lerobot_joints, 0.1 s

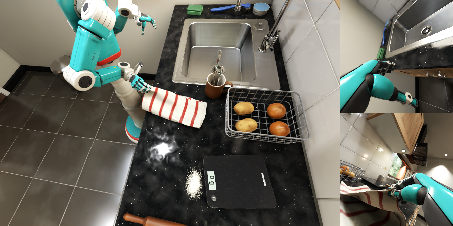R joints -56 13 -7 124 -88 -98 144, 66 -314 93, 38 -78 -50, -30 -61 73, 0, tips 9 29 83, 15 33 83, 2 34 84, -9 28 81, -18 30 72. L joints 18 -3 -53 128 -21 -115 41, 253 -25 129, 0 0 -100, -100 0 0, 63, tips 10 8 81, 14 -69 82, 3 -70 83, -8 -70 80, -19 -69 68. Torso joints 449. Camera -58 -731 625, 21 43 -88, 81 -58 -9
{"right_j1.pos": -55.9, "right_j2.pos": 13.3, "right_j3.pos": -7.2, "right_j4.pos": 123.8, "right_j5.pos": -88.3, "right_j6.pos": -98.4, "right_j7.pos": 143.6, "right_grip.pos": 0, "right_thumb_x.pos": 9.3, "right_thumb_y.pos": 29.1, "right_thumb_z.pos": 82.7, "right_index_x.pos": 15.4, "right_index_y.pos": 33.1, "right_index_z.pos": 83.0, "right_middle_x.pos": 2.3, "right_middle_y.pos": 33.9, "right_middle_z.pos": 83.7, "right_ring_x.pos": -8.5, "right_ring_y.pos": 27.9, "right_ring_z.pos": 80.5, "right_little_x.pos": -17.7, "right_little_y.pos": 30.2, "right_little_z.pos": 72.4, "left_j1.pos": 17.5, "left_j2.pos": -2.6, "left_j3.pos": -53.3, "left_j4.pos": 128.3, "left_j5.pos": -21.3, "left_j6.pos": -115.1, "left_j7.pos": 41.5, "left_grip.pos": 100, "left_thumb_x.pos": 10.0, "left_thumb_y.pos": 7.6, "left_thumb_z.pos": 81.3, "left_index_x.pos": 13.9, "left_index_y.pos": -69.4, "left_index_z.pos": 82.1, "left_middle_x.pos": 2.7, "left_middle_y.pos": -69.7, "left_middle_z.pos": 82.7, "left_ring_x.pos": -8.3, "left_ring_y.pos": -70.3, "left_ring_z.pos": 80.2, "left_little_x.pos": -18.6, "left_little_y.pos": -68.6, "left_little_z.pos": 67.6, "t1.pos": 448.5}

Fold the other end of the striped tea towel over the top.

{"right_j1.pos": -58.9, "right_j2.pos": 16.1, "right_j3.pos": -9.6, "right_j4.pos": 117.5, "right_j5.pos": -93.1, "right_j6.pos": -96.6, "right_j7.pos": 148.3, "right_grip.pos": 1, "right_thumb_x.pos": 11.6, "right_thumb_y.pos": 44.3, "right_thumb_z.pos": 76.5, "right_index_x.pos": 13.6, "right_index_y.pos": 26.2, "right_index_z.pos": 79.9, "right_middle_x.pos": 3.0, "right_middle_y.pos": 27.9, "right_middle_z.pos": 80.8, "right_ring_x.pos": -8.5, "right_ring_y.pos": 28.5, "right_ring_z.pos": 80.5, "right_little_x.pos": -18.0, "right_little_y.pos": 31.0, "right_little_z.pos": 72.3, "left_j1.pos": 17.5, "left_j2.pos": -2.6, "left_j3.pos": -53.4, "left_j4.pos": 128.4, "left_j5.pos": -21.3, "left_j6.pos": -115.1, "left_j7.pos": 41.5, "left_grip.pos": 100, "left_thumb_x.pos": 10.0, "left_thumb_y.pos": 7.6, "left_thumb_z.pos": 81.3, "left_index_x.pos": 13.9, "left_index_y.pos": -69.4, "left_index_z.pos": 82.1, "left_middle_x.pos": 2.7, "left_middle_y.pos": -69.7, "left_middle_z.pos": 82.7, "left_ring_x.pos": -8.3, "left_ring_y.pos": -70.3, "left_ring_z.pos": 80.2, "left_little_x.pos": -18.6, "left_little_y.pos": -68.6, "left_little_z.pos": 67.6, "t1.pos": 448.5}
